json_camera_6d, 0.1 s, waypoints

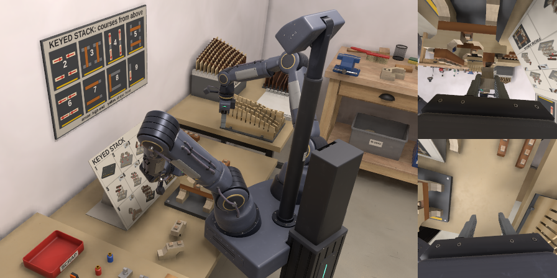R 67 -78 1895, -7 86 51, 9 -51 86, 50. L -104 91 1580, 37 -5 93, -90 -27 34, 29. Base. Camera 1105, 6 -85 -52
{"right": {"position": [0.067, -0.078, 1.895], "rotation": [-0.994, -0.103, 0.046, 0.092, -0.505, 0.858], "gripper": 0.050}, "left": {"position": [-0.104, 0.091, 1.580], "rotation": [-0.239, 0.961, 0.142, -0.899, -0.274, 0.340], "gripper": 0.029}, "base": [0.000, 0.000, 0.000]}

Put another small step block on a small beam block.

{"right": {"position": [0.067, -0.078, 1.895], "rotation": [-0.994, -0.102, 0.046, 0.092, -0.505, 0.858], "gripper": 0.050}, "left": {"position": [-0.104, 0.091, 1.581], "rotation": [-0.240, 0.960, 0.142, -0.900, -0.275, 0.338], "gripper": 0.001}, "base": [0.001, 0.000, -0.001]}
